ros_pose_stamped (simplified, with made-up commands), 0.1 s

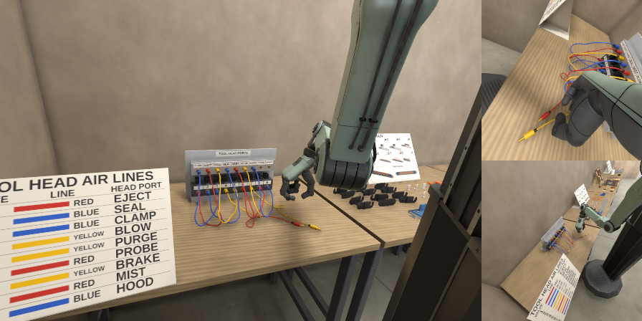R 213 -359 105, -24 -2 -97, 86 46 -22, 9, tips 22 36 128, 24 76 130, 7 52 89, -13 48 79. Base. Camera 103 386 491, 41 -85 -32, -89 -45 6
pose: {position: {x: 0.2126, y: -0.3589, z: 0.1055}, orientation: {x: -0.515, y: -0.849, z: 0.071, w: 0.096}}
gripper: {position: 0.0089}
thumb: {thumb_x: 0.0224, thumb_y: 0.0362, thumb_z: 0.1284}
index: {index_x: 0.0235, index_y: 0.0765, index_z: 0.1303}
middle: {middle_x: 0.0075, middle_y: 0.0519, middle_z: 0.0893}
ring: {ring_x: -0.0134, ring_y: 0.0484, ring_z: 0.0793}
base: {forward: 0.0000, left: 0.0000, turn_left: 0.000}

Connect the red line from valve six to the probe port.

pose: {position: {x: 0.2095, y: -0.3550, z: 0.0893}, orientation: {x: -0.397, y: -0.911, z: 0.084, w: 0.081}}
gripper: {position: 0.0090}
thumb: {thumb_x: 0.0223, thumb_y: 0.0362, thumb_z: 0.1280}
index: {index_x: 0.0235, index_y: 0.0764, index_z: 0.1303}
middle: {middle_x: 0.0074, middle_y: 0.0520, middle_z: 0.0894}
ring: {ring_x: -0.0133, ring_y: 0.0481, ring_z: 0.0789}
base: {forward: 0.0002, left: 0.0000, turn_left: 0.001}
